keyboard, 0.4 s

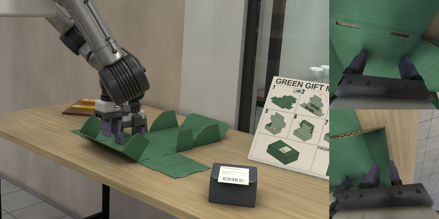R -150 440 1486, 0 100 0, -75 0 -66, 25. L -102 518 1668, 0 100 0, 75 0 66, 80. Base. Camera 532, 1 24 97, 100 -4 0

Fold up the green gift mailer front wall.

R> d4 f34 w5 z25
